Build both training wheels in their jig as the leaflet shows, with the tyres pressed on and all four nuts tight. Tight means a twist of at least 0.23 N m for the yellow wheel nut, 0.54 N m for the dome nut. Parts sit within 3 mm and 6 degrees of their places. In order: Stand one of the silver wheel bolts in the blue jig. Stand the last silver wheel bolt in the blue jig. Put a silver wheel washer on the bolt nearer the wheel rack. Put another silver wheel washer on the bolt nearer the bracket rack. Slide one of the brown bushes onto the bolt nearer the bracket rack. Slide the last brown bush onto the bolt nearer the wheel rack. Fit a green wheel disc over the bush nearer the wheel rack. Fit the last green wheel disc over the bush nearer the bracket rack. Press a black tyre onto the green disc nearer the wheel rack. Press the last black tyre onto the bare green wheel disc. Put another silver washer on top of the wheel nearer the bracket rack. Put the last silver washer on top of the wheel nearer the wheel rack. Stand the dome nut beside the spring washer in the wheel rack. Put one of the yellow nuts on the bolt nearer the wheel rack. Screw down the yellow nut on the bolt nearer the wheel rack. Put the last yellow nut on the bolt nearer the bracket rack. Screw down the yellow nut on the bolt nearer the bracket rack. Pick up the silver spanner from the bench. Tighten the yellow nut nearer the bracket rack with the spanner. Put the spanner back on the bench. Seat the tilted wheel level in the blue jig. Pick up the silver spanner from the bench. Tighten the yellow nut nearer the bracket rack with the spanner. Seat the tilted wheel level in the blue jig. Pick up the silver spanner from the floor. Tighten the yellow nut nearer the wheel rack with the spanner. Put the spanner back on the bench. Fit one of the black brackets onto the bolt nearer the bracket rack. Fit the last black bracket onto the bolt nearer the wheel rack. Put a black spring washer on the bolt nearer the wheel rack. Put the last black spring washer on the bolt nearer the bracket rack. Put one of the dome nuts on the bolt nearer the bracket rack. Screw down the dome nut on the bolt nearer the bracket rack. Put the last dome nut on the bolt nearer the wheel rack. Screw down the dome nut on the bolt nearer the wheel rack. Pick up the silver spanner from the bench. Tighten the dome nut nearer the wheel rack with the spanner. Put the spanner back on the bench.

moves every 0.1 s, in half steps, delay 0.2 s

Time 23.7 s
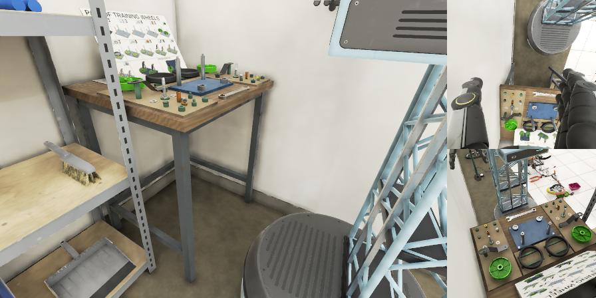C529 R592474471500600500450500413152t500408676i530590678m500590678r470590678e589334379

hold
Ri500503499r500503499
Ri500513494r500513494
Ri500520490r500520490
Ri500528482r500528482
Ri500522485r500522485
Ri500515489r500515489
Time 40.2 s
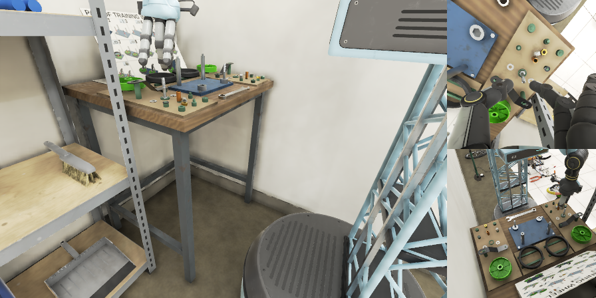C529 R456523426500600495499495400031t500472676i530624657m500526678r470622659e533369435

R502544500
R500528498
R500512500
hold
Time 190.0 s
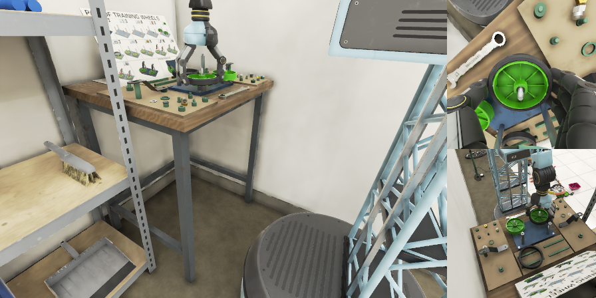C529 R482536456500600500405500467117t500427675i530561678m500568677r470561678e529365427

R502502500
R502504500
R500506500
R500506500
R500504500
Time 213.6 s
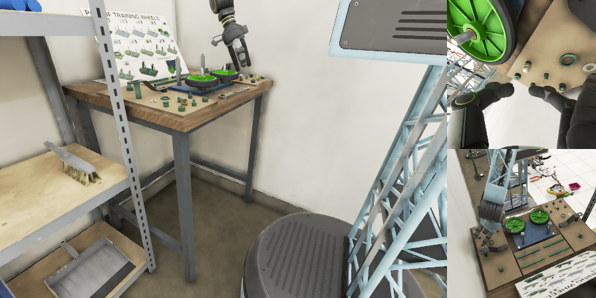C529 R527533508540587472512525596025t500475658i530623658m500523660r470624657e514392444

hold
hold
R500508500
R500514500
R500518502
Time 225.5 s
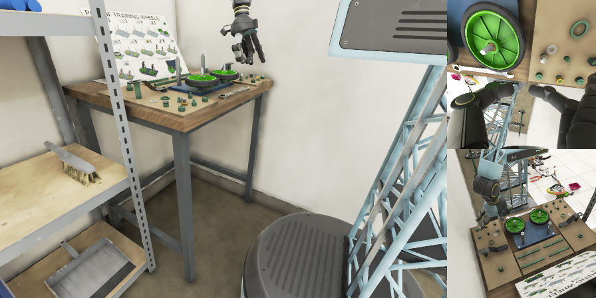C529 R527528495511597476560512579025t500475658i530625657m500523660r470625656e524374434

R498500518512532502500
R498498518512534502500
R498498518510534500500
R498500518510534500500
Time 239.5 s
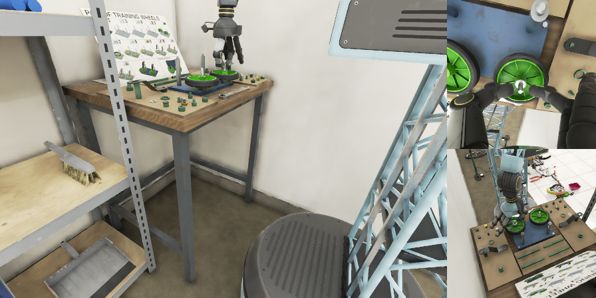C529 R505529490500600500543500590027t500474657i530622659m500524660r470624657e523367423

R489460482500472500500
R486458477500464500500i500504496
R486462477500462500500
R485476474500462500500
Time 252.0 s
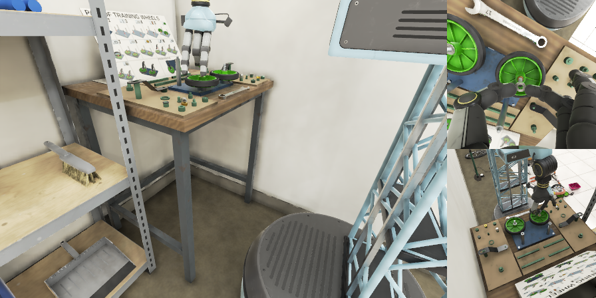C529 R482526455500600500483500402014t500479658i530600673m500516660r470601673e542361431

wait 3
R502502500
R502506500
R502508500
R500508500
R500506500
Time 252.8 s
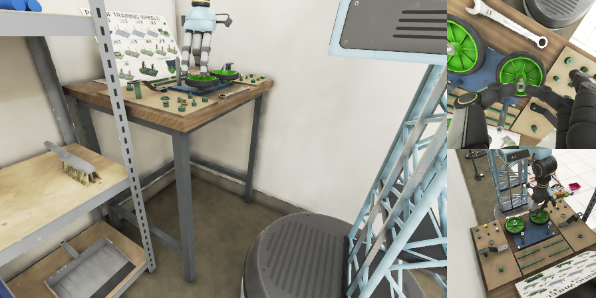C529 R483527455500600500483500402014t500479658i530600673m500516660r470601673e542361432

R500506500
R500508500
R500510500
R500510500
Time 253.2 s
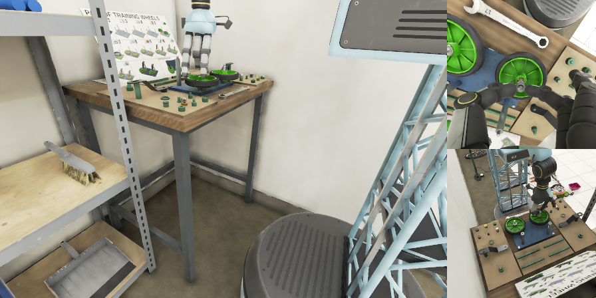C529 R483528455500600500483500402014t500479658i530600673m500516660r470601673e541362433

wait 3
R500504500
R500502500
hold
R500500500
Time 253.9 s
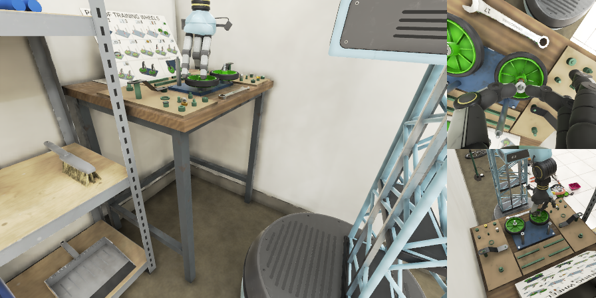C529 R482529455500600500483500402014t500479658i530600673m500516659r470601673e541362433

hold
hold
R498500500
R498500502
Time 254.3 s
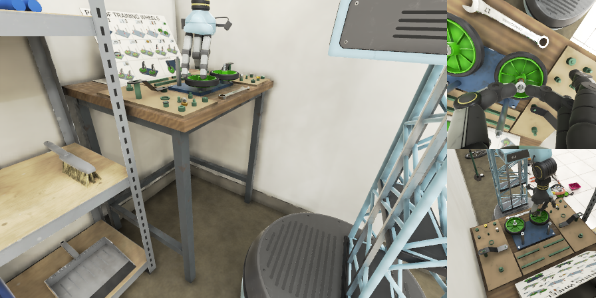C529 R482529455500600500483500402014t500479658i530600673m500516660r470601673e541362433

hold
hold
hold
R500502498
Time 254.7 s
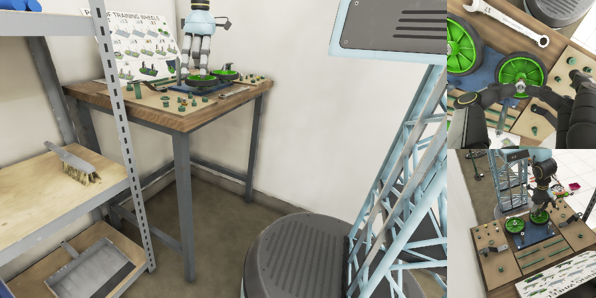C529 R482529455500600500483500402014t500479658i530600673m500516660r470601673e541362433

R502502498t500504498m500496499r500499500
hold
hold
hold
Rt500502499m500498499
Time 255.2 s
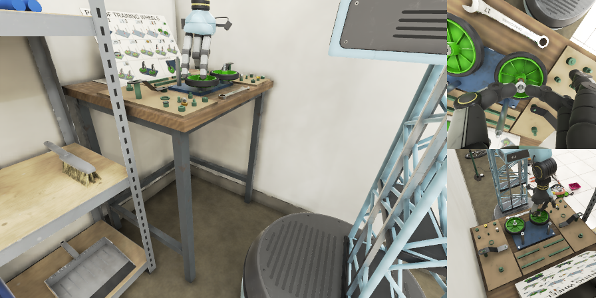C529 R482529455500600500483500402014t500479658i530600673m500516660r470600674e541362433

Rt500499500m500499500
Rm500501500
hold
Rt500498500m500502500
Rt500498500m500502500
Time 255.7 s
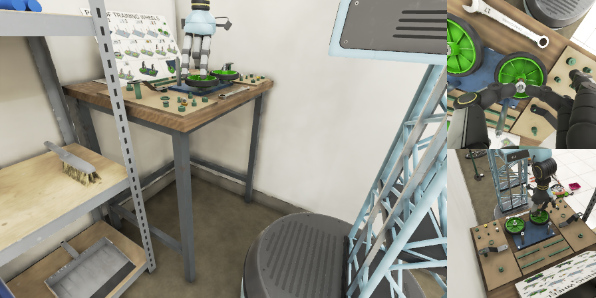C529 R482529455500600500483500402015t500478658i530600673m500517660r470600673e541362433

Rt500494500i500502499m500506500r500502499
Rt500495500i500512493m500507500r500512493
Rt500497500i500518489r500515491
Ri500518488m500503500r500515490
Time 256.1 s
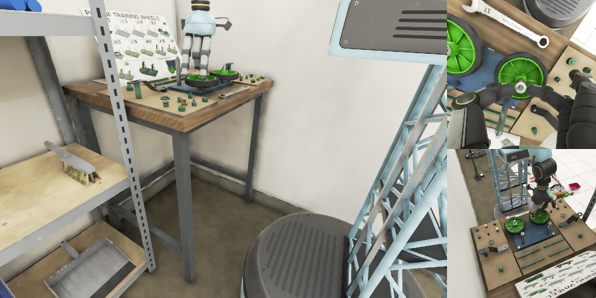C529 R482529455500600500483500402024t500474658i530603672m500522660r470603672e541362433

Ri500513491r500513491
Ri500508494r500510492
Rr500507494
Ri500502498
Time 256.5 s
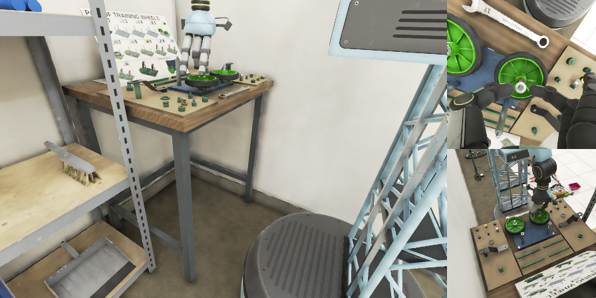C529 R482529455500600500483500402028t500473658i530623659m500525660r470622659e541362433

Rr500505496
Rr500505496
Ri500503498
R500498500r500503497
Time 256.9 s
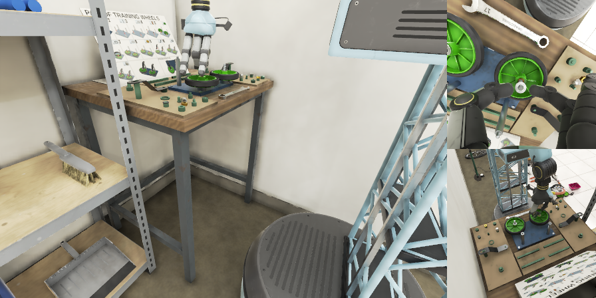C529 R482529455500600500483500402028t500473658i530622659m500525660r470622660e541362433

R502488500i500502498
R502478502
R497480514
R491490527
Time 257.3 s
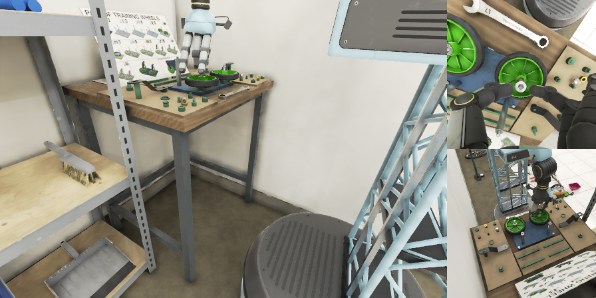C529 R483527455500600500483500402028t500473658i530625657m500525660r470625657e542361432

R487500534
R489500533
R496502522
R498506510
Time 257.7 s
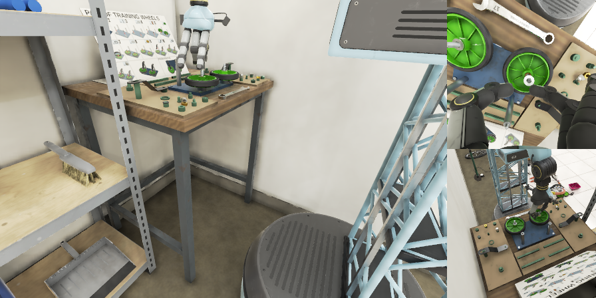C529 R481526461500600500483500402028t500473658i530625657m500525660r470625657e543363435

R498508500
R498506498
R500506500
R500508500
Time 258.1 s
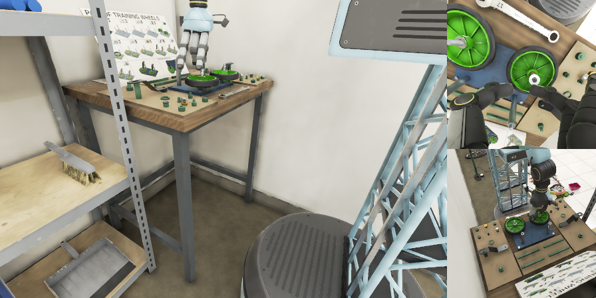C529 R480527462500600500483500402028t500473658i530625657m500525660r470625657e542364436

R500508500
R500506500
hold
hold
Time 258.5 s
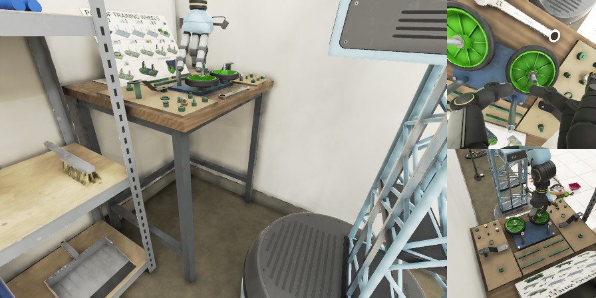C529 R480529462500600500483500402028t500473658i530625657m500525660r470625657e542365436

hold
R503482496
R504462493
R500448478
R495450466
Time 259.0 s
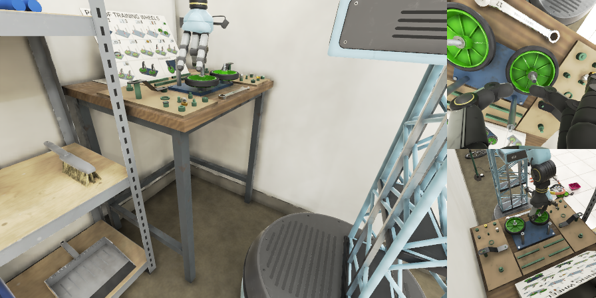C529 R480525462500600500483500402028t500473658i530625657m500525660r470625657e543362435

R493468472
hold
hold
R500500502
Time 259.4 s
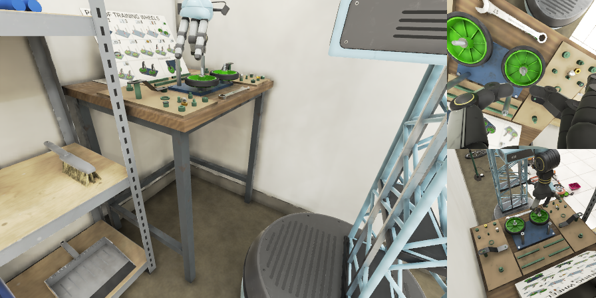C529 R480518457500600501483501402028t500473658i530625657m500525660r470625657e546358429

hold
hold
hold
Rt500493508m500508507
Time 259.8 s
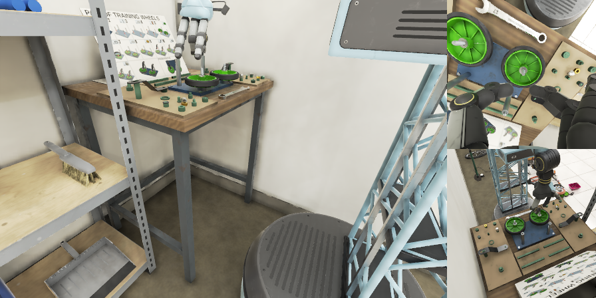C529 R480518457500600500483500402028t500473658i530625657m500525660r470625657e546358430

Rt500475518m500528518
Rt500450520m500551519
Rt500447512m500556510
Rt500459503
Rt500476497m500519497
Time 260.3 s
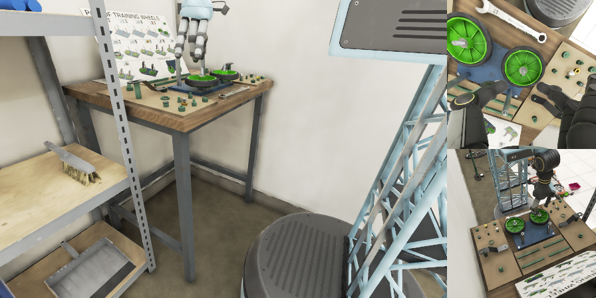C529 R480518457500600500483500402096t500442678i530625657m500561680r470625657e546358430

Rt500487497
hold
R499500496498502500500t500499499m500498500
R493502482497512495500t500505499m500495500
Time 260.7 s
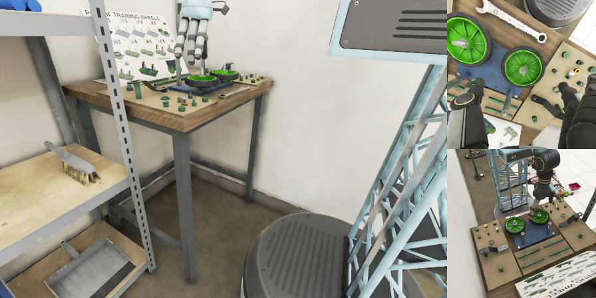C529 R480518457500600500483500402152t500409677i530625657m500589678r470625657e546358430

R488502469496524489500t500508500m500493500
R484504458495530487500t500510500m500492500
R484504458493532486500t500510500m500491500
R486504460490532488500t500509500m500490500
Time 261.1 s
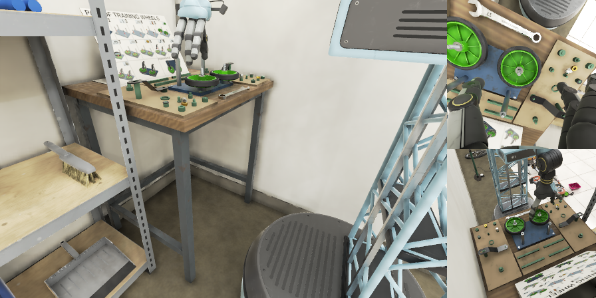C529 R478519453505600498472499404146t500414676i530625657m500583678r470625657e542359428

R484502460490532488500t500507499m500490499
R484502458490532488500t500506499m500489499
R486502458488530487500t500506500m500489500
R486504458488530489500t500507499m500489500
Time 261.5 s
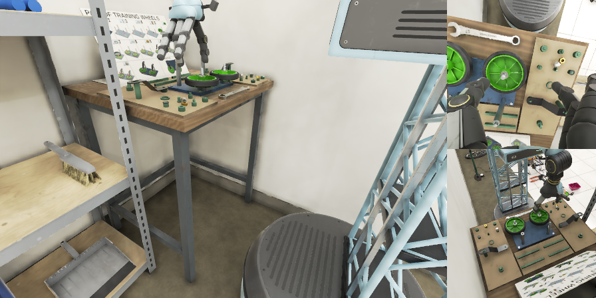C529 R475519444512599490450497413123t500425676i530625657m500571678r470625657e536361427

R486506460488532489500t500508500m500489501
R488512459486530487500t500508500m500488500
R490520459483528484500t500508500m500488500
R491526462481528484500t500509500m500488500
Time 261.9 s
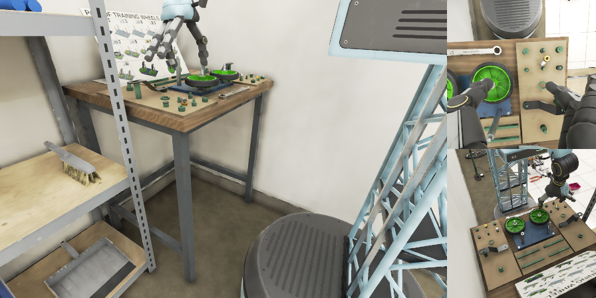C529 R473520435516596479432496427102t500432676i530625657m500558678r470625657e531365428

R491526462480528486500t500509500m500489500
R489526461480528486500t500509500m500489500
R491526462478528487500t500509500m500488500
R491526462478528487500t500509500m500488500
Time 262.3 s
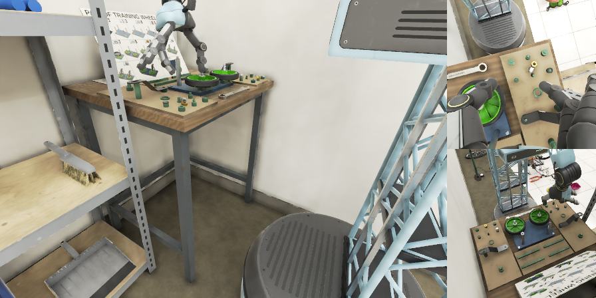C529 R471525427521591464419496442080t500441676i530625657m500544678r470625657e525373434

R493528462478528489500t500510500m500488500
R500542467485518493500t500511500m500489500
R507552477t500512500m500495500
R507538487t500512500m500496500
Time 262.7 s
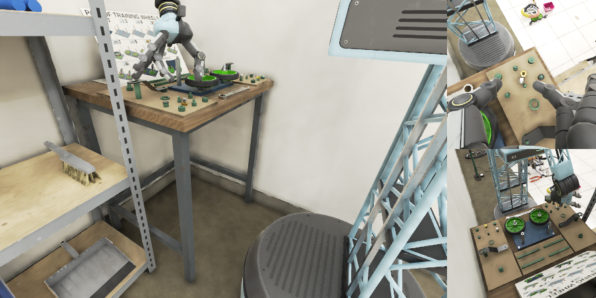C529 R469530418520582447409496460056t500451676i530625657m500530678r470625657e522381441

R503516495t500512500
Rt500512500
Rt500501499m500497499
Rt500503499i500496503m500493498r500496504
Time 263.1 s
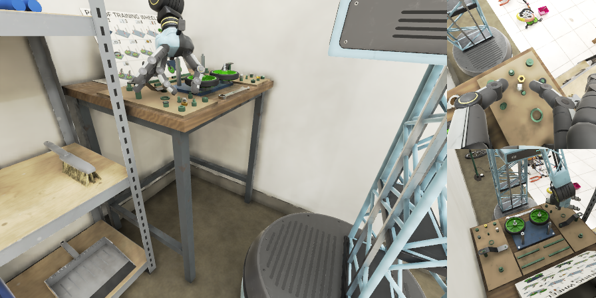C529 R470537416520582446408496460038t500464676i530625657m500525678r470625657e520384442

Rt500503500i500500499m500499500r500500501
Ri500501499m500502501
Rt500504500
R500506500t500501500m500501500r500501499
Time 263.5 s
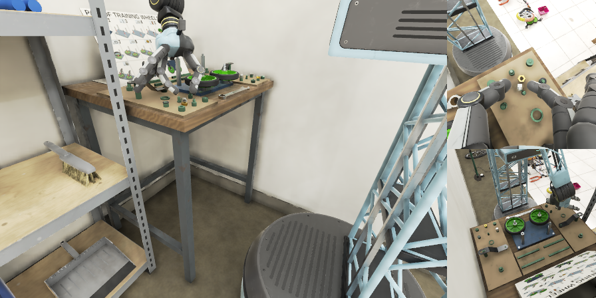C529 R470537416520582446408496460030t500468676i530623658m500521677r470624658e520384442

R500516500t500503499i500497503m500494498r500499501
R502524502t500502500i500500501m500500499r500501499
R502524502m500498500
R502518502t500504499i500496503m500496499r500499501
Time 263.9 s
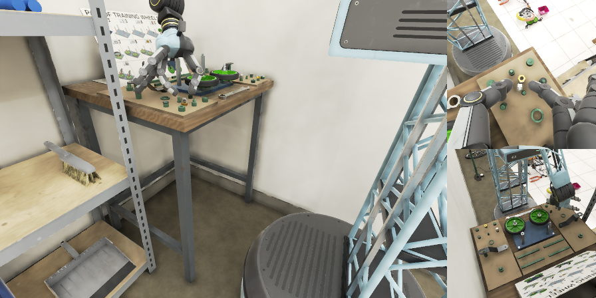C529 R470539416520582446408496460027t500471676i530624657m500521677r470623659e519386443

R500510502t500504499i500492506r500494505
R500506502t500501500i500502498m500503501r500502498
R500506500i500507494
R500508500i500511490
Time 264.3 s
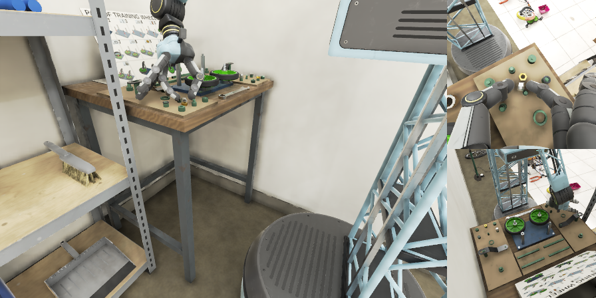C529 R470542417520582446408496460020t500474675i530616665m500518676r470620661e518388444

R500508500i500505496
Ri500503497
Rt500499501
R498506500i500501499
